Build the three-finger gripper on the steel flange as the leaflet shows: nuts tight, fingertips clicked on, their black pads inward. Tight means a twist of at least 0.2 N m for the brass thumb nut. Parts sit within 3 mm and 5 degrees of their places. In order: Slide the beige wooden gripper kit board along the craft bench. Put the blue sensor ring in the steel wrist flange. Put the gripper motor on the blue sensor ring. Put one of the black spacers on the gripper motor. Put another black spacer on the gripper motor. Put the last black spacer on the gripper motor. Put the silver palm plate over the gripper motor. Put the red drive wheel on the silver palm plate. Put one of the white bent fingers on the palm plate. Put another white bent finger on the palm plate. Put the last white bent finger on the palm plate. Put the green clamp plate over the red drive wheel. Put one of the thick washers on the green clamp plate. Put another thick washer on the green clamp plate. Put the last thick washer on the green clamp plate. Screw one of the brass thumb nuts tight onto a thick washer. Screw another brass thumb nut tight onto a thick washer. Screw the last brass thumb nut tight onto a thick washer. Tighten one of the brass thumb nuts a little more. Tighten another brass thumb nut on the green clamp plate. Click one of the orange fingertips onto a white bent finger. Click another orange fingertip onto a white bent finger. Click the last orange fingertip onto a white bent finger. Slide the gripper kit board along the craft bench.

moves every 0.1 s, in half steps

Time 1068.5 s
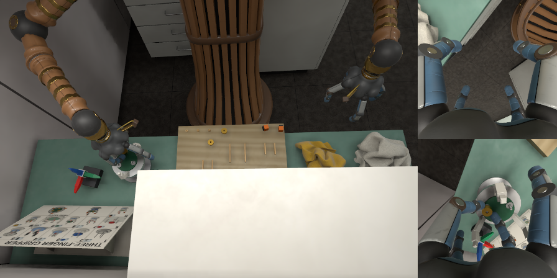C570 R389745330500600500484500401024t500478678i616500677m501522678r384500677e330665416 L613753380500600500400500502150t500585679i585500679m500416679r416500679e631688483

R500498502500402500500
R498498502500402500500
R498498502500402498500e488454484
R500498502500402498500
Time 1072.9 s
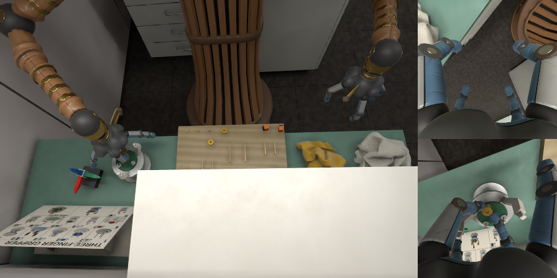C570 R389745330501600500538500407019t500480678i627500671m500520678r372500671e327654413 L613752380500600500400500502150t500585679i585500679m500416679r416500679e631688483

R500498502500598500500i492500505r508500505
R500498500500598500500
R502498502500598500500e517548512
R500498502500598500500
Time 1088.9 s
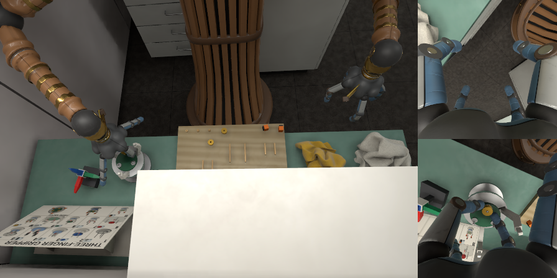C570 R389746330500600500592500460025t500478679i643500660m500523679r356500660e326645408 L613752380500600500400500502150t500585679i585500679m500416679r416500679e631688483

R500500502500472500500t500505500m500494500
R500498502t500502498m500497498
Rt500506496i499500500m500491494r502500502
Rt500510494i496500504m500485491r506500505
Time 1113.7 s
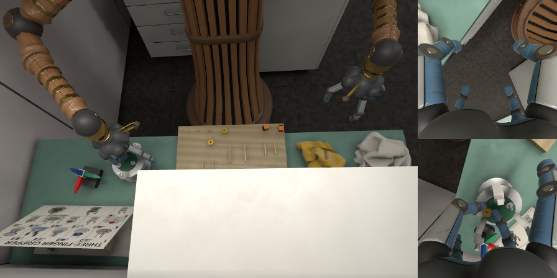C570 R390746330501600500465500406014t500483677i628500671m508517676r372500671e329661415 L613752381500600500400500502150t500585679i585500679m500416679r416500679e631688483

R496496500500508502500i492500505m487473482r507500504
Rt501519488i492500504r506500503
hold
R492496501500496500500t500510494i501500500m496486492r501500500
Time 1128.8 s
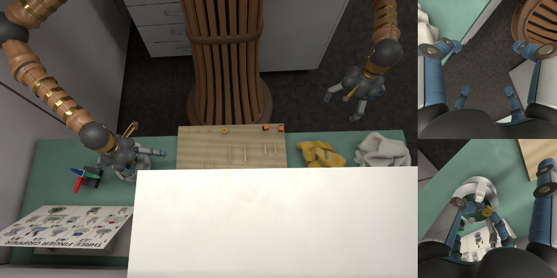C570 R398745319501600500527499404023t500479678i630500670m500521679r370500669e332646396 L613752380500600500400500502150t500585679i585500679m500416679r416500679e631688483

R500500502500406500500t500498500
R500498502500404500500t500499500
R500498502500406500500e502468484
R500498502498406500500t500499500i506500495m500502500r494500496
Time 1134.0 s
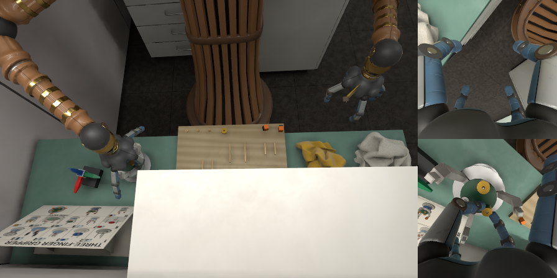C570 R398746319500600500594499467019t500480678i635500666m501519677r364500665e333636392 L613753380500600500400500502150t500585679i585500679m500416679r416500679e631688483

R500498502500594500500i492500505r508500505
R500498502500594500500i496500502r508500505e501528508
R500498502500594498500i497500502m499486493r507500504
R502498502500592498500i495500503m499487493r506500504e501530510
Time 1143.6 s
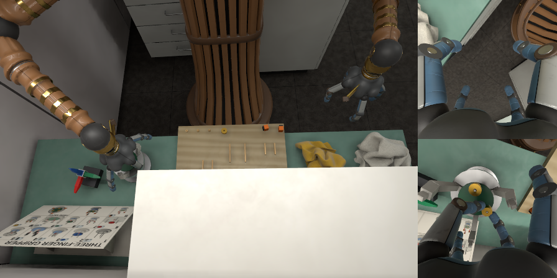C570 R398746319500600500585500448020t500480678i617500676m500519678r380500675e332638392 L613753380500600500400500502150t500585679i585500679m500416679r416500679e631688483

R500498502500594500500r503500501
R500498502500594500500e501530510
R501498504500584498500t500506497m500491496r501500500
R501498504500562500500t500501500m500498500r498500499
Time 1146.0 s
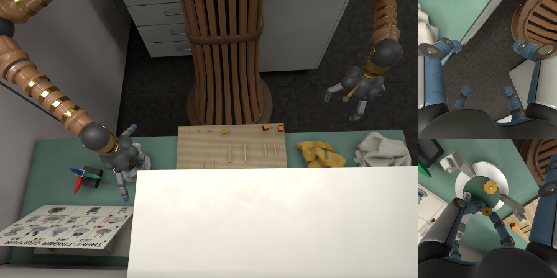C570 R398746319501600500600499491019t500480678i641500662m500519678r360500662e333634390 L613753380500600500400500502150t500585679i585500679m500416679r416500679e631688483

R500498502500594500500t500511494i491500507m500486492r508500506
R502498502500594500500i493500505r508500505
R502498502500594500500t500510495i493500505r508500505e501526506
R500498504500594500500i496500503r508500505
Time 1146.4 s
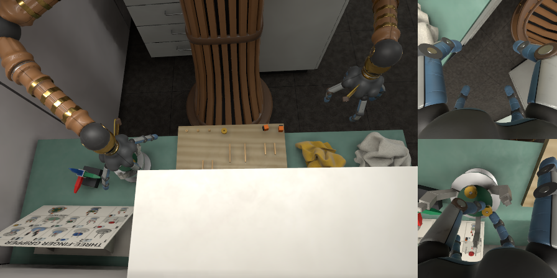C570 R398746319500600500568499426019t500481678i631500670m500519678r370500669e332639393 L613752380500600500400500502150t500585679i585500679m500416679r416500679e631688483

R502498502500594498500i497500502r508500505e501530510
R501498504500584498500t500506497i499500500m500491496r503500502
R501498504500562500500t500501499i501500499m500498499r497500498
R500498502500522500500t500499500m501500500r495500497
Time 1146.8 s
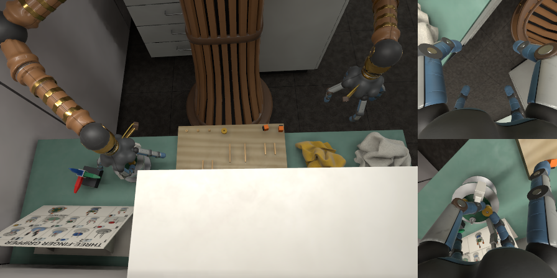C570 R398746319501600499512499401020t500480678i625500674m500520678r375500672e332646396 L613752380500600500400500502150t500585679i585500679m500416679r416500679e631688483

R502500502500464500500t500498500m500501499r496500497e501484490
R500500502500420500500t500498500m500501499
R500498502500406500500t500497500m500502499r499500499
R500498502500404500500e502468484
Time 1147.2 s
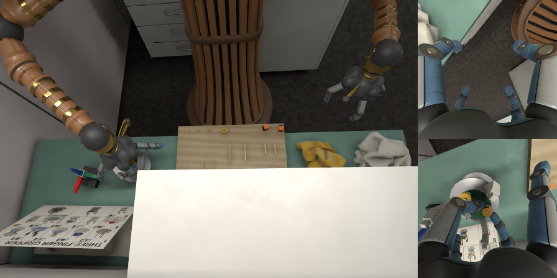C570 R398746319501600500556499417025t500477679i626500673m500522678r371500669e332641394 L613753380500600500400500502150t500585679i585500679m500416679r416500679e631688483

R500498502500406502500
R500496502498406502500t500499500i506500496m500502501r492500495e504470484
R500498504500406500500i513500491r488500492
R500498502500406500500t500499500r488500492e506474485
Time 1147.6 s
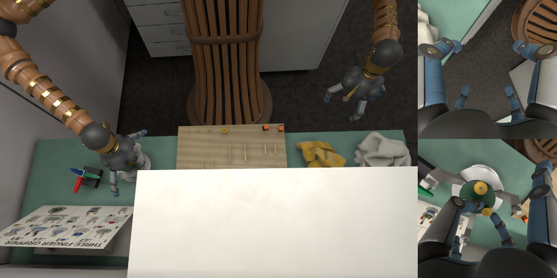C570 R398746319500600500595500467028t500476678i627500672m500524678r366500667e333634390 L613753380500600500400500502150t500585679i585500679m500416679r416500679e631688483

R500498502500406500500i515500488r492500494
R500498502500406500500m500501500r495500496e506478487
R500500502500408500500t500501500i508500493m500499500r497500497
R498498502498428500500t500504500m500496500e503482492
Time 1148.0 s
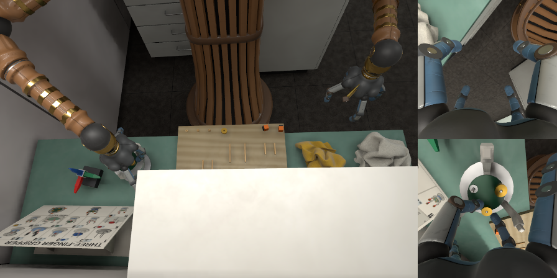C570 R398746319500600500588500547029t500475678i641500662m500524678r355500659e334629388 L613753380500600500400500502150t500585679i585500679m500416679r416500679e631688483

R500498502498452500500
R500498502500474500500t500504500m500496500
Rt500499500m500496500
Rt500504498i501500499m500496498r501500501
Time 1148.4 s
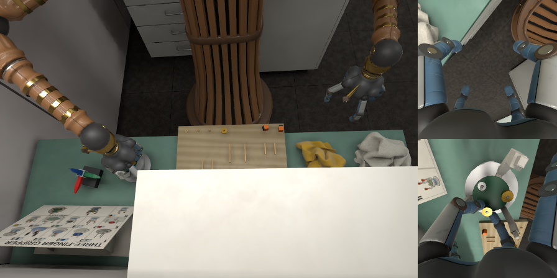C570 R398746319500600500575500566023t500477679i644500659m500520679r355500657e334627387 L613752380500600500400500502150t500585679i585500679m500416679r416500679e631688483

Rt500508496i498500502m500490494r504500504
Rt500512494i493500505m500486491r508500506
Ri491500507r508500506
R500498502500516500500i492500506m500486493r508500506
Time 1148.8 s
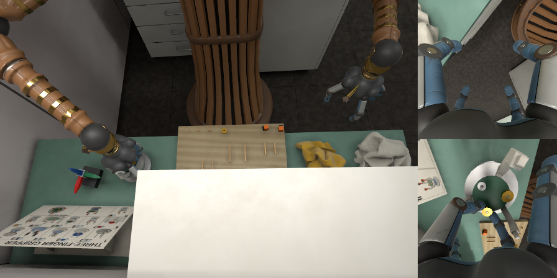C570 R398746319500600500576500565020t500480678i633500668m500519677r363500664e334628387 L613753380500600500400500502150t500585679i585500679m500416679r416500679e631688483

R502496502500552500500i496500503r508500505e500512502
R502496502500582500500i499500501r508500505
R500498502500594500500r508500505e497520508
R500498502500594500500r507500504
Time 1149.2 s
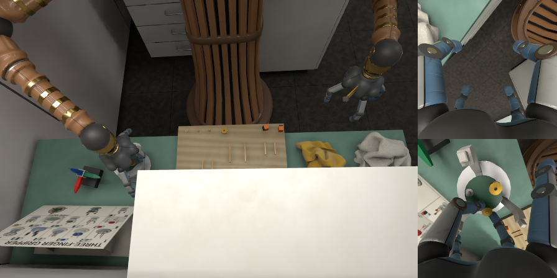C570 R398746319500600500600500509020t500479678i630500670m500519678r372500670e334631389 L613752380500600500400500502150t500585679i585500679m500416679r416500679e631688483

R500498502500594500500i499500500r507500504
R500498502500594500500r507500504e497528512
R500498504500594500500i498500501r506500503e499524508
R500498504500594500500i494500503m500486492r506500503
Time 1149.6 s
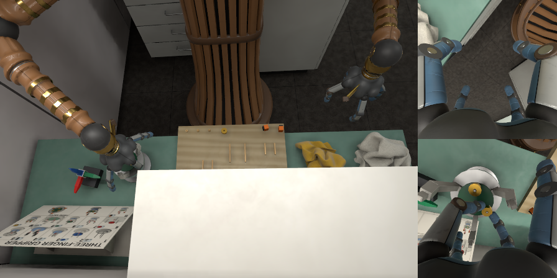C570 R398746319500600500580500440020t500480678i628500671m500519678r380500675e333637391 L613753380500600500400500502150t500585679i585500679m500416679r416500679e631688483

R500498502500594500500r505500503e499526510
R500498502500594500500i495500503
R500496504500592500500t500508496i496500502m500488493e501528510
R501498504500574498500t500503498i499500500m500495497r500500499
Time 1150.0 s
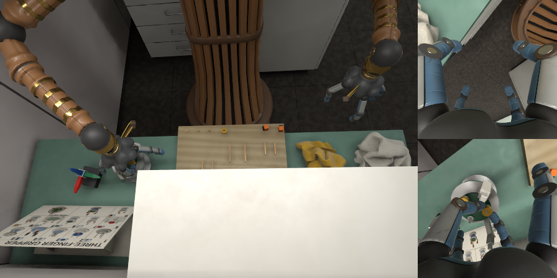C570 R398746319500600500522500403020t500480678i621500675m499520678r384500677e332643394 L613752380500600500400500502150t500585679i585500679m500416679r416500679e631688483

R502498502500546500500t500499500i502500499m499500500r498500499
R500498502500492500500m500501500
R500498504500438500500t500498500m500501500e502476486
R500498502500410500500t500498500m500502500
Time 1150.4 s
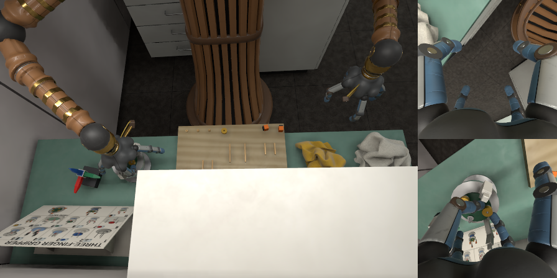C570 R398746319500600500540500408024t500478678i624500674m499522679r382500676e332643394 L613753380500600500400500502150t500585679i585500679m500416679r416500679e631688483

R500498502498404500500e504466480
R502500502498406500500
R500498502500406500500t500499500i508500495m501502500r490500494
R500498504500406500500i512500492r485500491e504474486
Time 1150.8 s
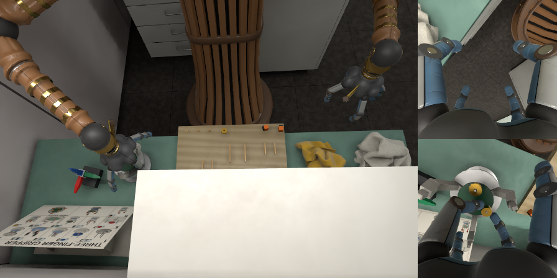C570 R398746319501600500591499459028t500476678i628500671m500524679r377500673e333637391 L613753380500600500400500502150t500585679i585500679m500416679r416500679e631688483

R498498502498406500500t500499500i513500491r484500491
R500498502498406500500i512500491m500501500r488500492e506472485
R500498502500406502500i510500492r489500492
R500498502500406502500r491500493
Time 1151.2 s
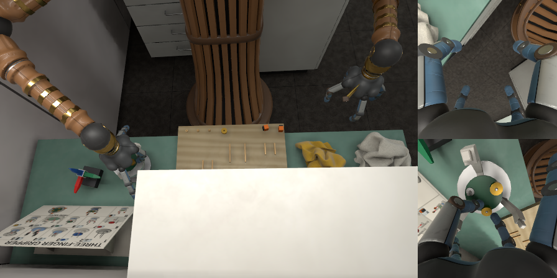C570 R398746319500600500595500531030t500476678i642500660m500525679r360500662e334630388 L613752380500600500400500502150t500585679i585500679m500416679r416500679e631688483

R500498502500416500500t500504500i505500496m500496500r492500494
R500498502500440500500m500495500e505488491
R500498502500480500500t500504500m500495500
R500498502500536500500t500501500
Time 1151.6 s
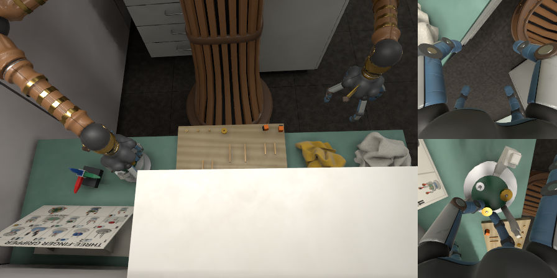C570 R398746319500600500582500558023t500478679i646500657m500521679r354500657e334628387 L613753380500600500400500502150t500585679i585500679m500416679r416500679e631688483

R500498502500578500500t500504498i498500501m500495497r501500501e497516506
R500500502500594500500t500508495i495500504m500489493r505500504
R500500502500596500500t500511494i493500506m500485491r509500507e497526510
R500498502500594498500i492500506m499487493r508500506
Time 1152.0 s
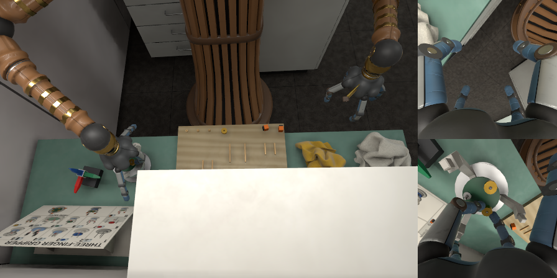C570 R398746319500600500600500490019t500480678i641500662m501519677r361500663e333632389 L613752380500600500400500502150t500585679i585500679m500416679r416500679e631688483

R500498502500594500500i492500506r508500506e497522510
R500498502500594500500i492500506r508500506
R502498502500594500500i492500505r508500505
R502498502500594500500i492500505r508500505e499528510
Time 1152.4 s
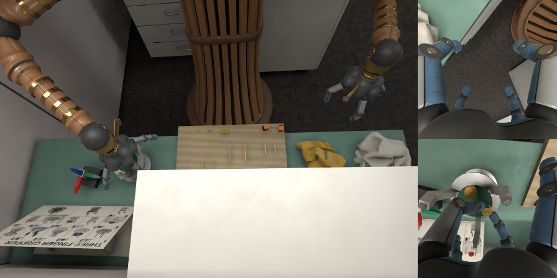C570 R398746319501600500568500426019t500480678i630500670m500519678r370500670e333639392 L613753380500600500400500502150t500585679i585500679m500416679r416500679e631688483

R500498502500594500500i492500505r508500505
R500498502500592500500t500507496i493500504m499488494r507500504e501528510
R500498504500574500500t500503499i499500500m499495498r501500500
R500498504500546500500t500499500i505500497m499500500r495500497
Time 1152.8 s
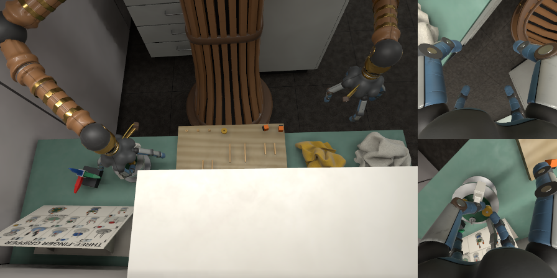C570 R398746319500600500517500401019t500480678i623500673m500520678r377500673e332644395 L613752380500600500400500502150t500585679i585500679m500416679r416500679e631688483

R500498502500492500500m500501500
R500500502500438500500t500498499m500501499e502476486
R500500502500410500500t500498500m500502499
R500498502500404500500t500498500e502468484
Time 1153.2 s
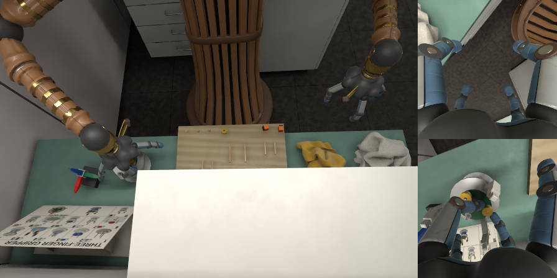C570 R398746319501600500556500417025t500478678i629500670m500522678r371500670e332641393 L613753380500600500400500502150t500585679i585500679m500416679r416500679e631688483

R501498504500406500500
R500496502498406500500i503500498m500501500r497500498e504470484
R500498502498406500500t500499501i510500493m500502501r490500493
R500498502500406500500t500498501i512500491r487500491
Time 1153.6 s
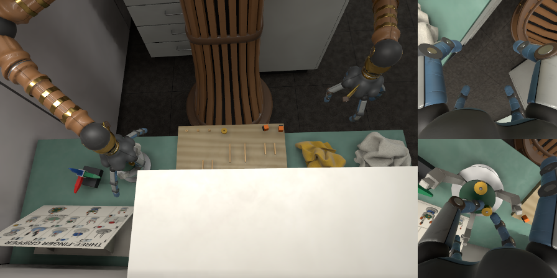C570 R398746319501600500597499476028t500476678i635500666m500524678r365500666e333635391 L613753380500600500400500502150t500585679i585500679m500416679r416500679e631688483

R500498502500406500500i511500491r488500491e506474485
R500498502500406500500i508500494r493500494
R500498502500406500500i505500496m500501500
R498498502498416500500t500504500m500496500r497500497e505478489
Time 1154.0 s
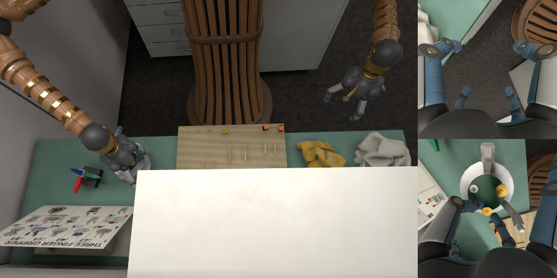C570 R398746319501600500589499546030t500475679i645500658m500524678r356500659e334630388 L613753380500600500400500502150t500585679i585500679m500416679r416500679e631688483

R500500502498440500500
R502498502500464500500t500505500i502500498m500496500r499500499
R500498502500484500500t500499500m500495500
Rt500504498i503500497m500496498r501500501
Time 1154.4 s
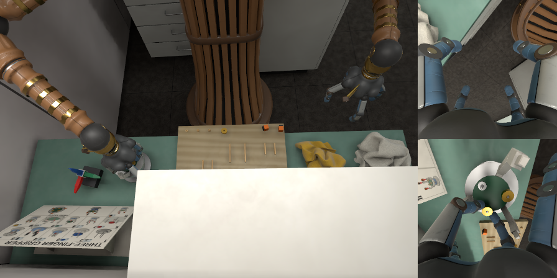C570 R398746319501600500575500566023t500478679i642500661m500521679r354500657e334627387 L613753380500600500400500502150t500585679i585500679m500416679r416500679e631688483

Rt500508495i499500500m500490494r506500505
Rt500512494i495500504m500486491r508500506
Ri494500505r508500506
R500498502500502500500i495500504r508500506
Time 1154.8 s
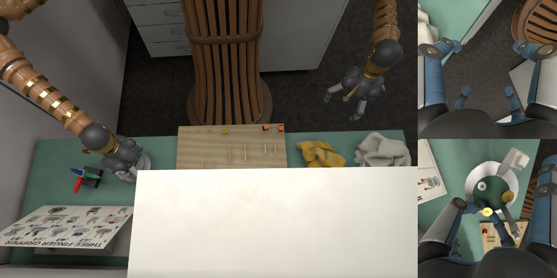C570 R398746319501600500575500566020t500480678i634500667m500519678r362500664e334627387 L613753380500600500400500502150t500585679i585500679m500416679r416500679e631688483

R500496504500530500500i496500503r508500505
R500496504500568500500i496500503r508500505
R502498502500588500500r508500505e500520504
R500498502500594500500r507500504
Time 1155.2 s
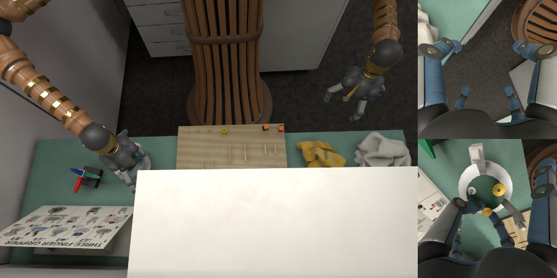C570 R398746319500600500598500520020t500480678i630500670m500519678r372500670e334630388 L613752380500600500400500502150t500585679i585500679m500416679r416500679e631688483

R500496502500594500500r507500504e497520508
R500496504500594500500i499500501r507500504
R502498502500594500500e499528508
R502498502500594498500m501486492r505500503
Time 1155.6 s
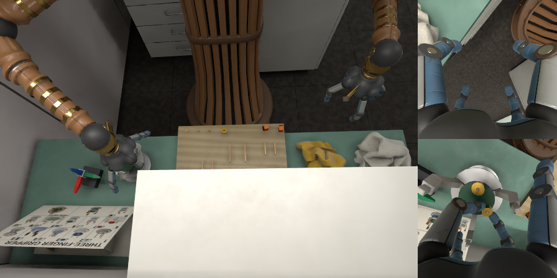C570 R398746319500600500586500449020t500480678i628500672m499519678r380500675e333636391 L613752380500600500400500502150t500585679i585500679m500416679r416500679e631688483

R500496502500594498500r505500503e499526510
R500496504500594500500
R501498504500594500500e501528508
R502496502500586500500t500506497i501500499m501490495
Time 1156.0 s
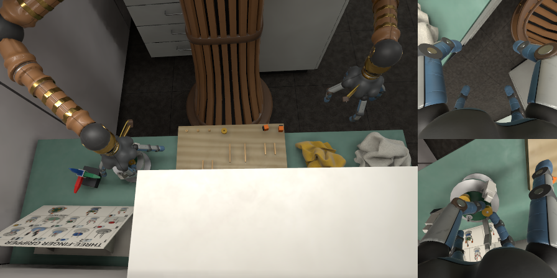C570 R398746319500600500531499405020t500480678i627500672m500520678r384500677e332642394 L613753380500600500400500502150t500585679i585500679m500416679r416500679e631688483

R502496502500564500500t500501499i501500500m500498499r499500499
Rt500499500i501500500m500501500
R502498502500470500500t500499500m500501500
R500498502500424500500t500498500m500501500e502472486
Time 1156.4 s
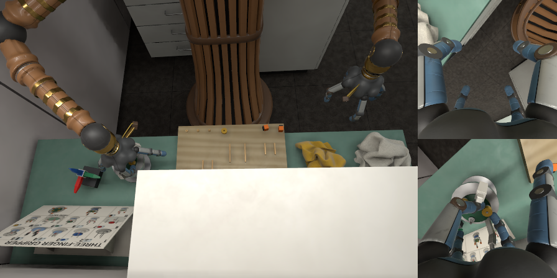C570 R398746319500600500530500405023t500479678i627500672m499522678r383500676e332644394 L613752380500600500400500502150t500585679i585500679m500416679r416500679e631688483

R500498502500406500500m500502500
R500498502500404500500e502466484
R500500502500406500500t500498500i508500495r489500495
R500498502498406500500i507500495m501502500r480500489e504472486
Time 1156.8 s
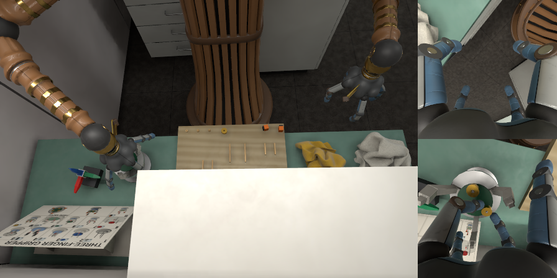C570 R398746319501600500586500449028t500476678i629500671m499523678r376500673e333637391 L613753380500600500400500502150t500585679i585500679m500416679r416500679e631688483

R500498504498406500500i507500495r482500489
R500498502500406500500i512500490r486500490
R500500502500406500500r490500492e506476485
R500498502500406500500i510500492r493500494
